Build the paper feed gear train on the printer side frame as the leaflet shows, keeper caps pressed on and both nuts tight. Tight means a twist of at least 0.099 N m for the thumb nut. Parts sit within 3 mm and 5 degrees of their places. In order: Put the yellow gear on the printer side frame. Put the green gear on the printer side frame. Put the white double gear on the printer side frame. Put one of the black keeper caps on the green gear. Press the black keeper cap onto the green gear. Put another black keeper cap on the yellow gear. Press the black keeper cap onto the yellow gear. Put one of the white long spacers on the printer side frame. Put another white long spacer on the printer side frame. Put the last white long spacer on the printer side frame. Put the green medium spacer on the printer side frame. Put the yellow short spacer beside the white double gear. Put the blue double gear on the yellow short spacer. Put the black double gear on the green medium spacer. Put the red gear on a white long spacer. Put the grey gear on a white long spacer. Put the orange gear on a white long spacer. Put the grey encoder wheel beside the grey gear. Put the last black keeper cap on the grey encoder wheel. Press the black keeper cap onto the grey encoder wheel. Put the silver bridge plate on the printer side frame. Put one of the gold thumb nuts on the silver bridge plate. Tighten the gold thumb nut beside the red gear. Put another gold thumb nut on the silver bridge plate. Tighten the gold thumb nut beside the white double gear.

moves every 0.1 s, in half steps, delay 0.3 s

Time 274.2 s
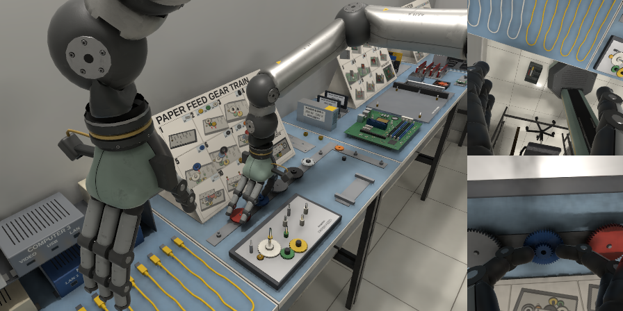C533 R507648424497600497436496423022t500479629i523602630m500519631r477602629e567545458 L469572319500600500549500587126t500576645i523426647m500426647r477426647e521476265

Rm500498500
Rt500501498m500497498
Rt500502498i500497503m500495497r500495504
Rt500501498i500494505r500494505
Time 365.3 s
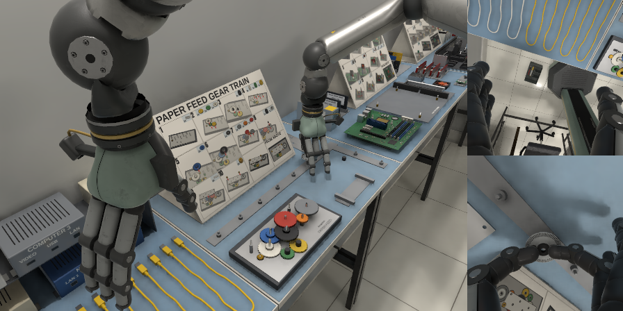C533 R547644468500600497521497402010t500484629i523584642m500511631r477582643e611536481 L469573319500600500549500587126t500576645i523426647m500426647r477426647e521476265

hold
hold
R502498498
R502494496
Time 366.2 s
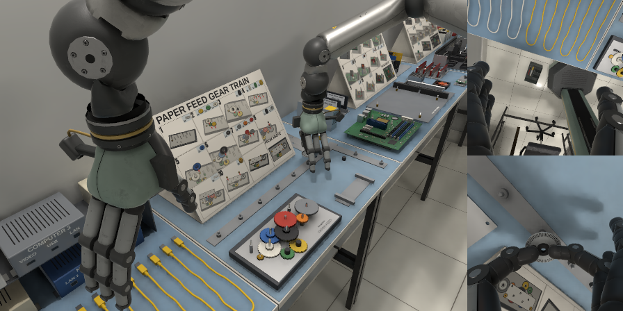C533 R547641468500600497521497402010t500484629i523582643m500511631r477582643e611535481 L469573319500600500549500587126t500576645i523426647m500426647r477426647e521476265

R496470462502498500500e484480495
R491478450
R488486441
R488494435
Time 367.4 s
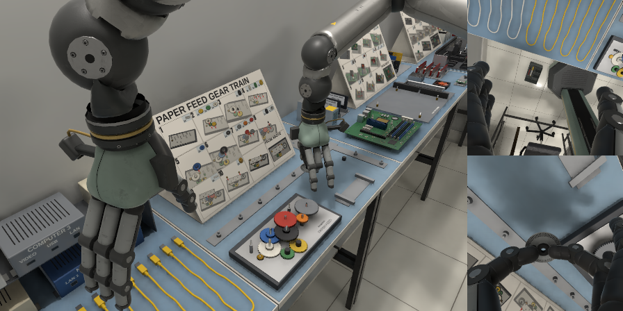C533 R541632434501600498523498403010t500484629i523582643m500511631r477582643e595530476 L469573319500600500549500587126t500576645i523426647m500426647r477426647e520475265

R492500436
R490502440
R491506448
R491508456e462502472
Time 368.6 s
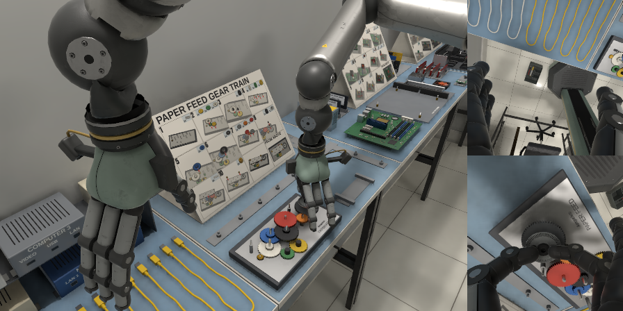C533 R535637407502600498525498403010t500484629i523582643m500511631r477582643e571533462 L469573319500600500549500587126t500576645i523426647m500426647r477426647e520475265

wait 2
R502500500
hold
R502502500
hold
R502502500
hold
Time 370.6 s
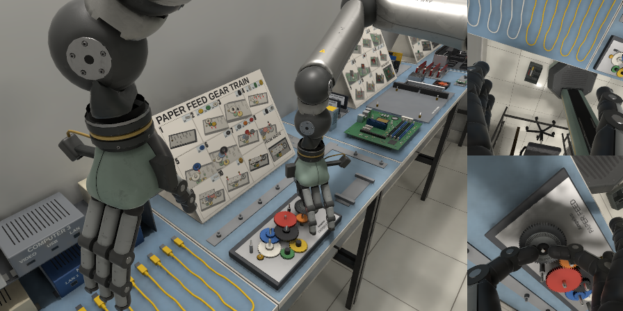C533 R535639406502600498525498403009t500484629i523582643m500511631r477582643e571535462 L469573319500600500549500587126t500576645i523426647m500426647r477426647e520475265

hold
R502500500t500502499m500497498
Rt500500499m500501500
hold
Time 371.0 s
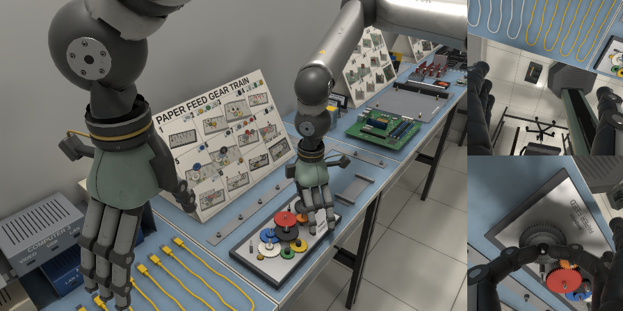C533 R535640406502600498525498403009t500483629i523582643m500510630r477582643e571535462 L469573319500600500549500587126t500576645i523426647m500426647r477426647e520475265

Rt500499499m500502500
Rt500498500
Rt500495500i500510494m500506500r500510494
Rt500495500i500514492m500508500r500513492
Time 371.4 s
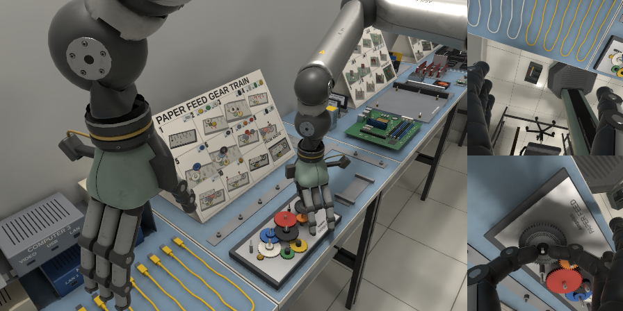C533 R535640406502600498525498403010t500483629i523582643m500511630r477582643e571535462 L469573319500600500549500587126t500576645i523426647m500426647r477426647e520475265

Rt500497500i500513491r500513492
Ri500512491r500510493
Ri500505495r500508494
R502496500i500508493r500507495
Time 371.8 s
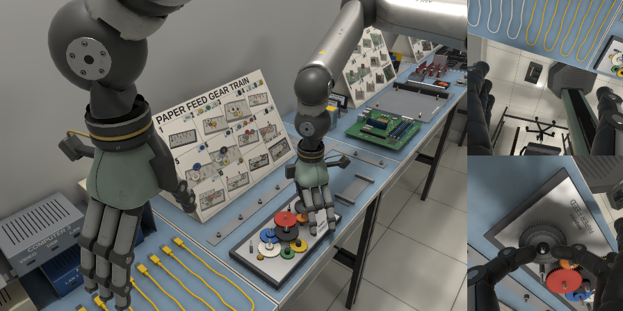C533 R535640406502600498525498403018t500480629i523589639m500515630r477589639e571535462 L469573319500600500549500587126t500576645i523426647m500426647r477426647e520475265

R502492500
R504482500
R504472502i500504496
R509472513i500503497
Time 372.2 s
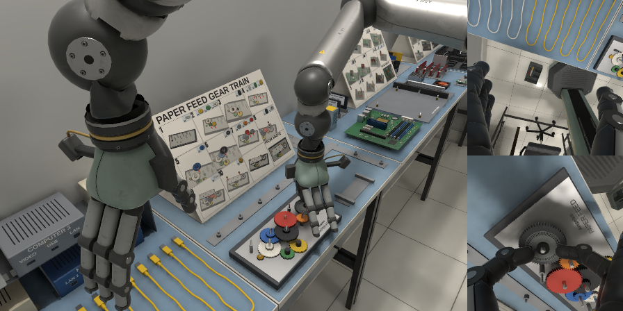C533 R535640406502600498525498403023t500479629i523598633m500520630r477601630e571535462 L469573319500600500549500587126t500576645i523426647m500426647r477426647e520475265

R518476529i500503497
R525482545i500503498
R530488556
R534492564500498500500
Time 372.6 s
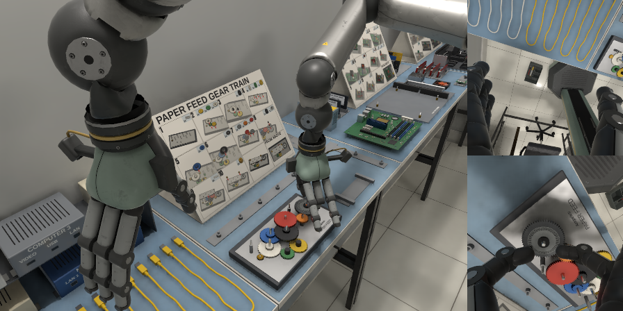C533 R535635407502600498525498403023t500479629i523600632m500520630r477602629e573532463 L469573319500600500549500587126t500576645i523426647m500426647r477426647e520475265

R538496572500492500500e568492538
R541498574500488500500e572492536
R541498578500484500500e576496533
R543498578500480500500e578500529
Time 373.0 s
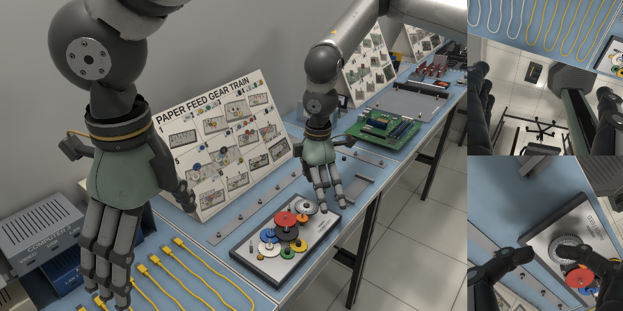C533 R541632419501600498525498403023t500479629i523602630m500520630r477602629e584531470 L469573319500600500549500587126t500576645i523426647m500426647r477426647e520475265

R547498573500478500500e580502525
R548500571500480500500e579504521
R551500573500480500500e581506517
R551498573500480500500e581508513
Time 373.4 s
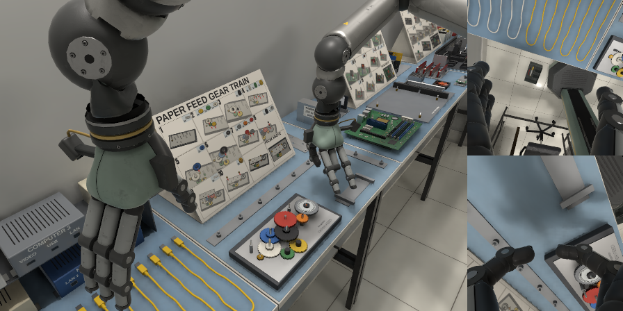C533 R551632437501600498538498408023t500479629i523602629m500520630r477602629e606530479 L469573319500600500549500587126t500576645i523426647m500426647r477426647e520476265

R553498573500478500500e581510509
R552500569500480500500e574510503
R552502563500482500500
R548506559500482500500
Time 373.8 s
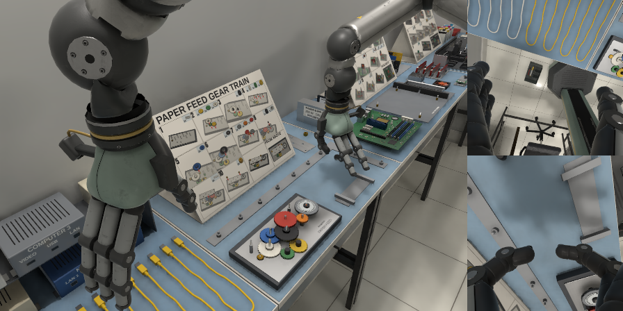C533 R560632451502600498551497414023t500479629i523602629m500520630r477602629e620531482 L469573319500600500549500587126t500576645i523426647m500426647r477426647e520475265

R544514557500484500500
R535526546502490500500
R524536529
R513540517
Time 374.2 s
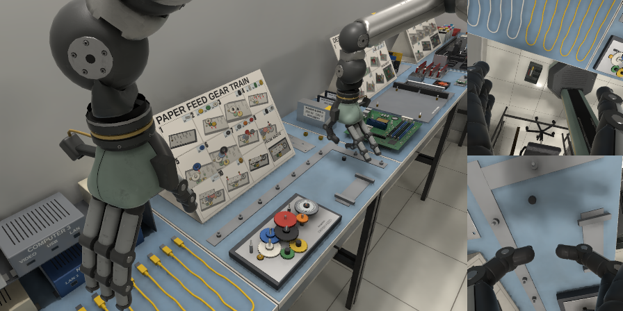C533 R572633467502600497564497423023t500479629i523602629m500520630r477602629e639535481 L469573319500600500549500587126t500576645i523426647m500426647r477426647e520475265

R506536508
R504526502500500500500
R502516498
R502508498
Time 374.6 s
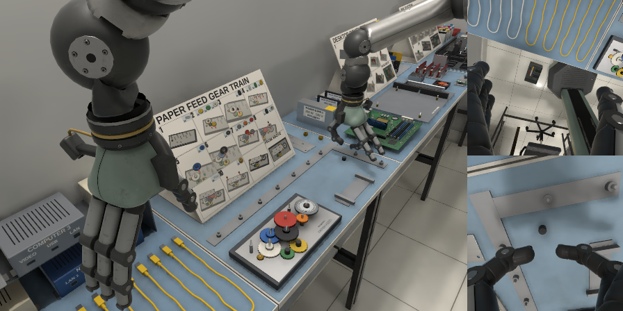C533 R577640473502600497566497425023t500479629i523602629m500520630r477602629e641538481 L469573319500600500549500587126t500576645i523426647m500426647r477426647e520475266

hold
hold
hold
hold
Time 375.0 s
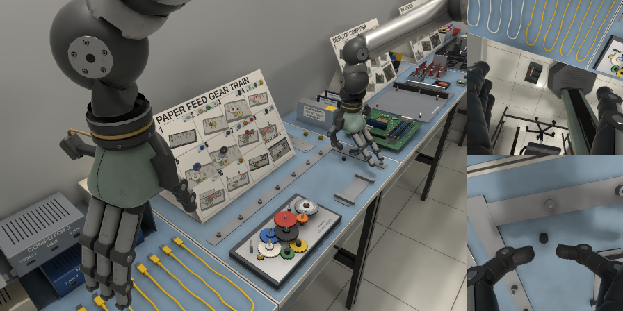C533 R577645473502600497566497425023t500479629i523602629m500520630r477602629e640539482 L469573319500600500549500587126t500576645i523426647m500426647r477426647e520475266

R502500498
R502504498
R502506498
R502508498e494510500
R502510498e494512500
R502510498e494510500
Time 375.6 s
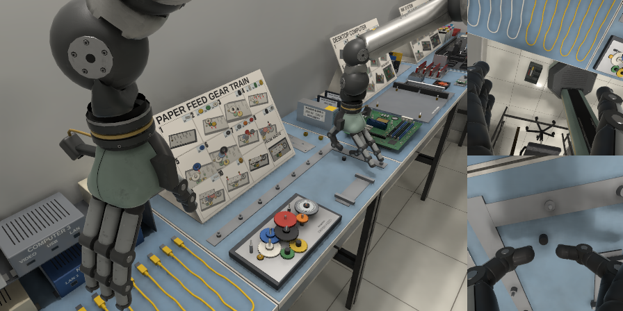C533 R577646473502600497566497425023t500479629i523602629m500520630r477602629e640539482 L469573319500600500549500587126t500576645i523426647m500426647r477426647e520475266

R502508500e496508500
R500508500e496510502
R500510498
R500510498
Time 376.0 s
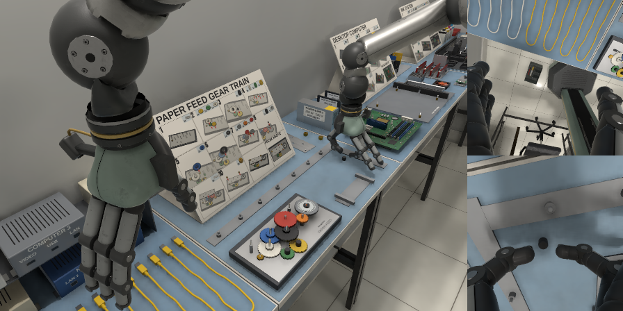C533 R577648473502600497566496425023t500479629i523602629m500520630r477602629e640541482 L469573319500600500549500587126t500576645i523426647m500426647r477426647e520475266

R500508498
R502506498
R502504500
R502504500
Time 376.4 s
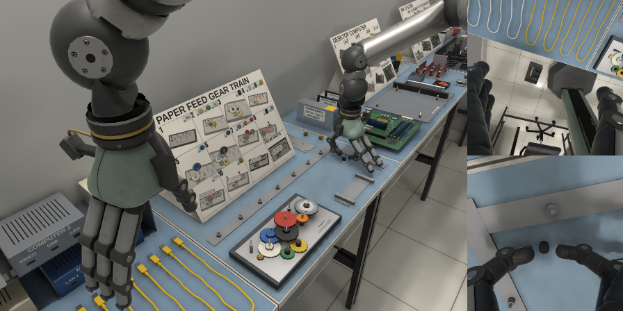C533 R577650473502600497566497425023t500479629i523602629m500520630r477602629e639542482 L469573319500600500549500587126t500576645i523426647m500426647r477426647e520475266

hold
R502500498
hold
R502500498
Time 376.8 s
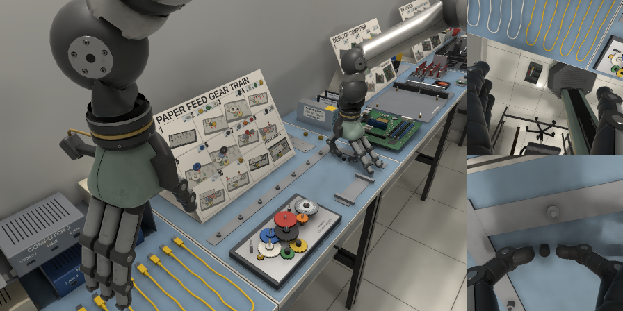C533 R577652474502600497566496425023t500479629i523602629m500520630r477602629e639543482 L469573319500600500549500587126t500576645i523426647m500426647r477426647e520475266

hold
R500502498
hold
hold
R502500498
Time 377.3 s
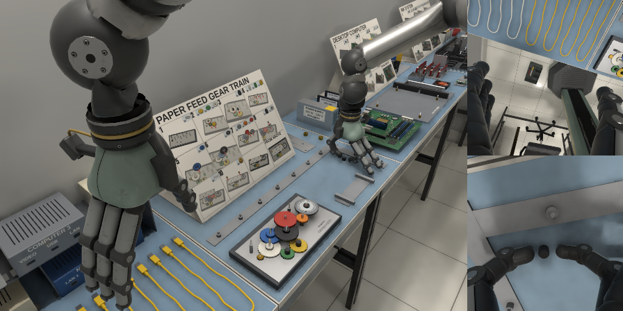C533 R577652473502600497566497425023t500479629i523602629m500520630r477602629e639543482 L469573319500600500549500587126t500576645i523426647m500426647r477426647e520475266

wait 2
Rt500501500m500498500
Rt500505500m500495500
R500500498
Rm500495500
Rt500503500m500495500
Rm500495500
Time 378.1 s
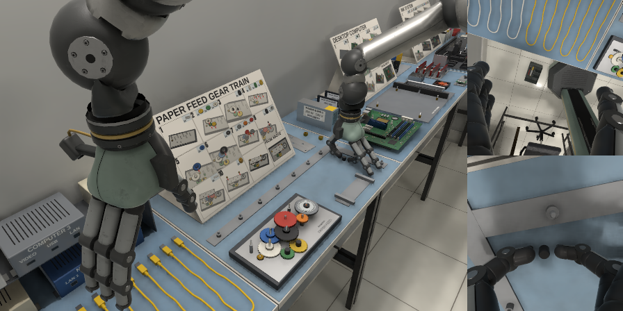C533 R577653473502600497566497425019t500481629i523602629m500517631r477602629e639543482 L469573319500600500549500587126t500576645i523426647m500426647r477426647e520475266

Rt500503500m500495500
Rt500499500m500499499
Rt500501499i500498502m500497498r500499501
Ri500494505m500496497r500495504
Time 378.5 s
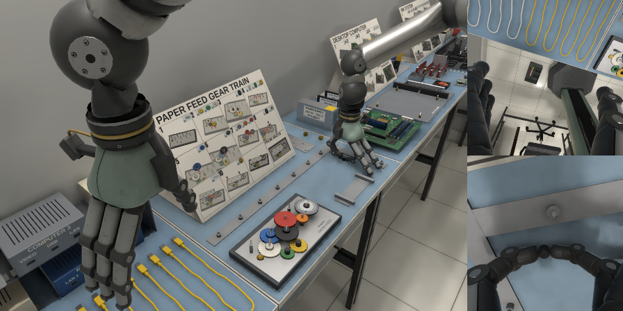C533 R577653473502600497566497425011t500484628i523602629m500512631r477602629e639543482 L469573319500600500549500587126t500576645i523426647m500426647r477426647e520475266

Rt500503499m500495498r500493506
Ri500494505
Ri500494505r500494505
Ri500494505r500495504
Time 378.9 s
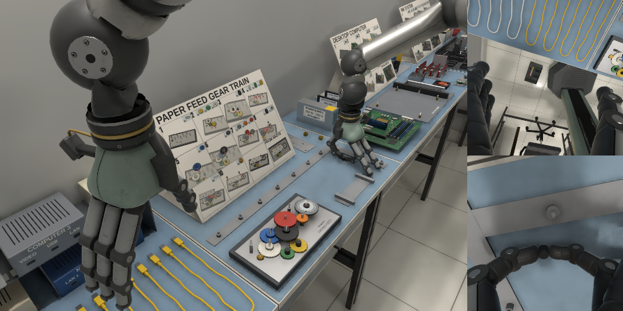C533 R577653473502600497566497425010t500484628i523599632m500511630r477600632e638543482 L469573319500600500549500587126t500576645i523426647m500426647r477426647e520475266

Rt500503499i500494505m500495498r500495504
Ri500496503
hold
hold
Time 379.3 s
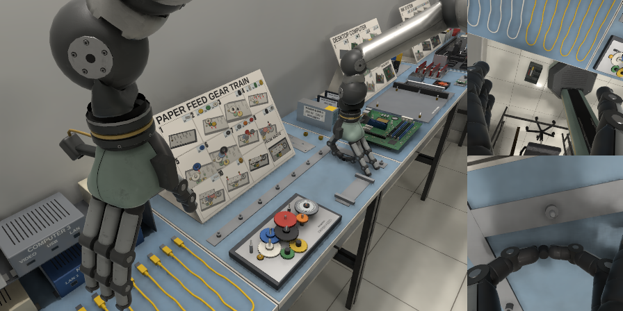C533 R577653473502600497566496425009t500484628i523595636m500511630r477595635e638543482 L469573319500600500549500587126t500576645i523426647m500426647r477426647e520475266

R500498500
R500496500
R502490500
R502486500
R502484498
R502482496m500496498
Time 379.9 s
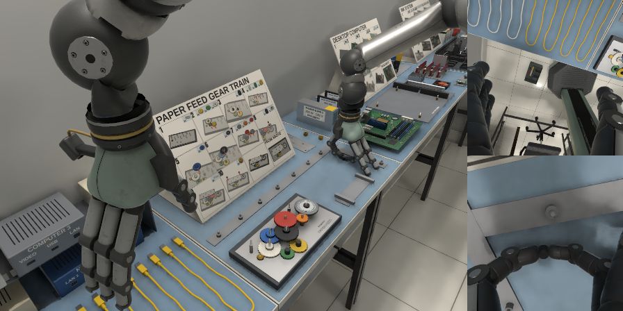C533 R577652473503600497566496425009t500484628i523594637m500511631r477594637e638543482 L469573319500600500549500587126t500576645i523426647m500426647r477426647e520476266

R502480498t500502500i500501499m500497499r500502499
R502480498i500502498r500503498
R500484498i500503497
R500488498i500500499r500503497
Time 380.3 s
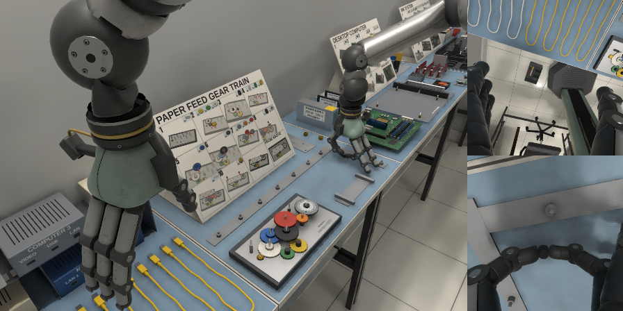C533 R577649473502600497566497425009t500484628i523592638m500511631r477592638e640542482 L469573319500600500549500587126t500576645i523426647m500426647r477426647e520475266

Ri500497502
hold
Rm500496498r500497502
hold
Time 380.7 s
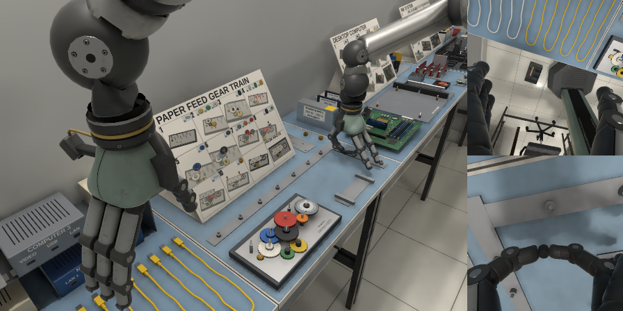C533 R577646473502600497566497425009t500484629i523593636m500511631r477594637e641542481 L469573319500600500549500587126t500576645i523426647m500426647r477426647e520475266

hold
R500494498
R500486496
R498478494
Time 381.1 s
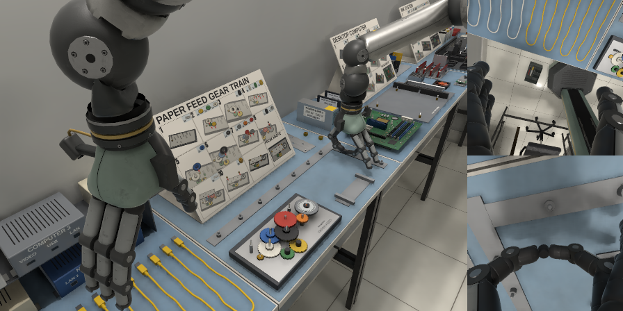C533 R577646473502600497566497425009t500484629i523590639m500511631r477593637e641542481 L469573319500600500549500587126t500576645i523426647m500426647r477426647e520475266

R496470492
R491460487
R487454481500502500500
R476460469500506500500
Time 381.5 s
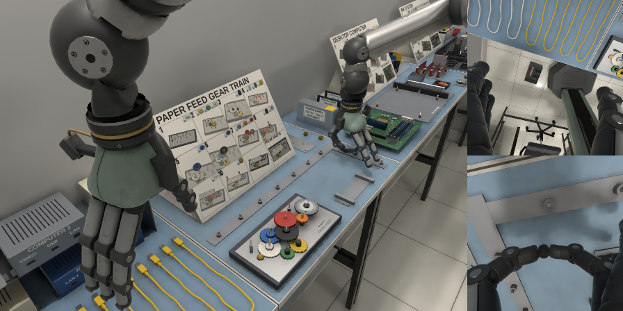C533 R577644473502600497566497425009t500484629i523590639m500511631r477591638e642541481 L469573319500600500549500587126t500576645i523426647m500426647r477426647e520475266

R465468458500510500500
R458480444500512498500e438482506
R454490437500514498500e428482504
R454494435498516500500e430488500
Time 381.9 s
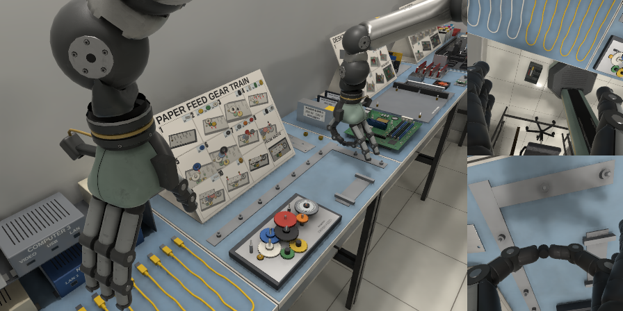C533 R572634468501600497564497423009t500484629i523590639m500511631r477591638e638538482 L469573319500600500549500587126t500576645i523426647m500426647r477426647e520475266

R452494433498516500500e428492498
R452496429500516500500t500502499r500499501e422492497
R456500429500516500500t500503498i500498501m500495497r500497502e421496491
R456498429498518500500t500504498i500497502m500494497r500496502e423498487
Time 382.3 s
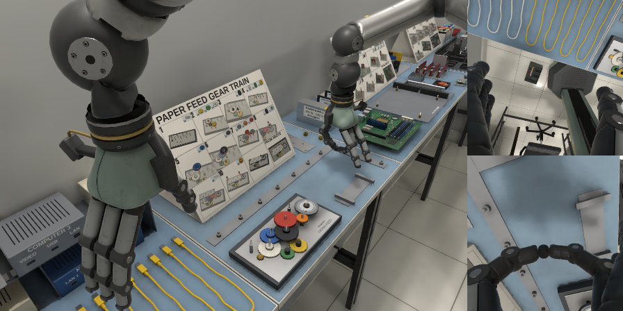C533 R564633456502600497556496417009t500484629i523590639m500511631r477591638e626536482 L469573319500600500549500587126t500576645i523426647m500426647r477426647e520476266

R458498430498518500500i500496502e427500484
R460498428498516502500i500495503r500496502e427500480
R461498424500516502500r500496502e422502475
R463500424500516500500i500497502r500496502e422502471
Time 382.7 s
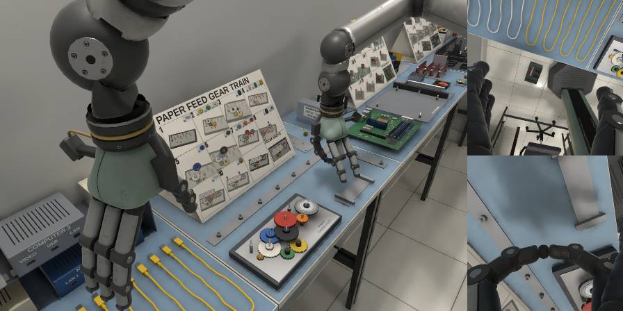C533 R553632441502600496545496411009t500485629i523589640m500511631r477589640e609535480 L469573319500600500549500587126t500576645i523426647m500426647r477426647e521476266

R467500428498514500500e428492466
R472498434e434480464
R474502437500504502500t500502499i500500499m500496498r500501500e438488464
R477506445i500503498r500504498
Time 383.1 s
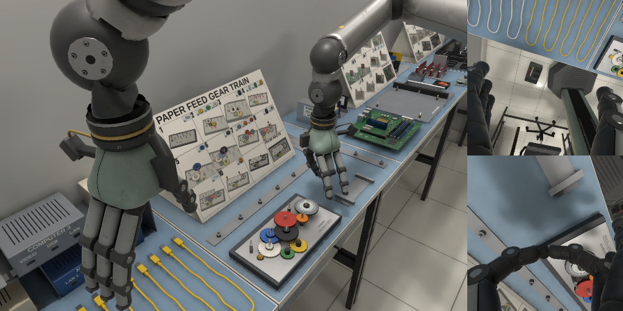C533 R543632423501600496532496405008t500485629i523584642m500511631r477584642e589534474 L469573319500600500549500587126t500576645i523426647m500426647r477426647e520475265

R479508455i500505497r500505497
R484514469i500506497r500505497
R491520481
R495516490
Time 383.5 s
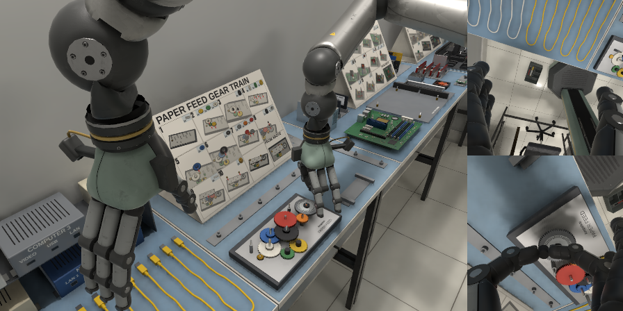C533 R537633411500600496529496404008t500485629i523584642m500511631r477585641e577533466 L469573319500600500549500587126t500576645i523426647m500426647r477426647e520475265

R502510494i500502499r500502499
R502504498
hold
hold
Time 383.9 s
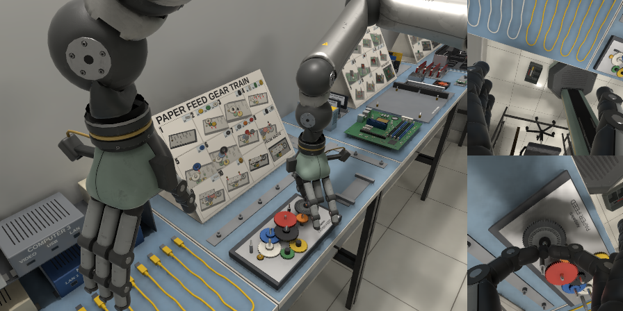C533 R535637407501600496529496405008t500485629i523589639m500511631r477589639e574535464 L469573319500600500549500587126t500576645i523426647m500426647r477426647e520475265

Ri500501499
hold
hold
R504500502
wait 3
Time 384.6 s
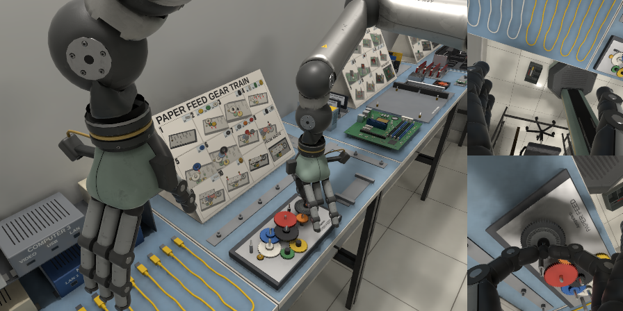C533 R535637407500600496530496405008t500485629i523591638m500511631r477591638e574536464 L469573319500600500549500587126t500576645i523426647m500426647r477426647e520475265

hold
R502500500
hold
R502502500
hold
R502502500
R502502500
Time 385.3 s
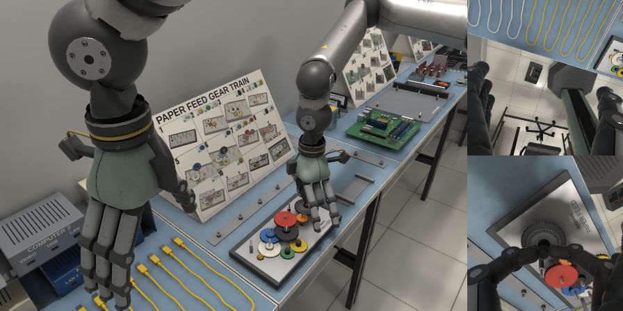C533 R535638407500600496530496405008t500485629i523592638m500511631r477591638e574536464 L469573319500600500549500587126t500576645i523426647m500426647r477426647e520475265

hold
R502500500
R502502500
hold
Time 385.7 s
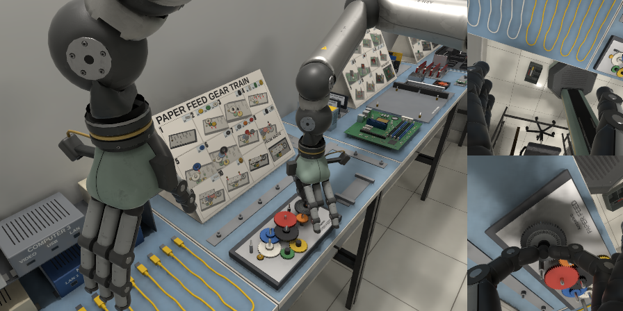C533 R535638407500600496530496405008t500485629i523592638m500511631r477591638e574536464 L469573319500600500549500587126t500576645i523426647m500426647r477426647e520475265

R502500502
hold
R500500502
hold
R502500500
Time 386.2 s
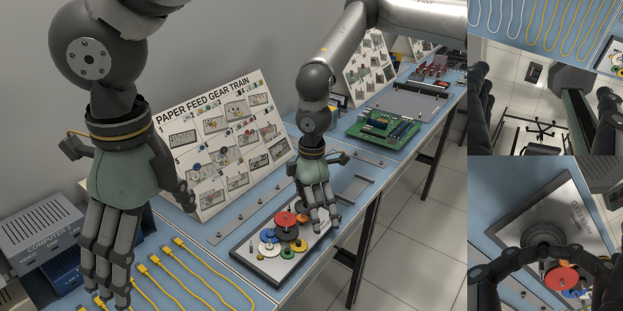C533 R535639407500600496530496405009t500485629i523592638m500511631r477591638e574537464 L469573319500600500549500587126t500576645i523426647m500426647r477426647e520475265

hold
Ri500499501
hold
Rt500501500m500498499
